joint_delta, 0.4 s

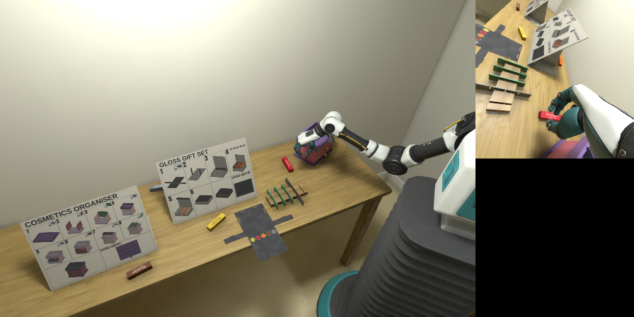R joints 25 15 84 30 -75 -25, 567 -290 928, 2 0 -100, 91 41 1, 14, tips 15 32 124, 24 61 125, 7 61 125, -10 40 66, -21 39 60. Torso joints 451. Base. Camera 338 846 1981, 33 -64 -69, -89 -45 -2

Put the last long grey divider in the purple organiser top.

R525410408507498319501t500499500i500500501m500500500r500500500l500500500 B500500500
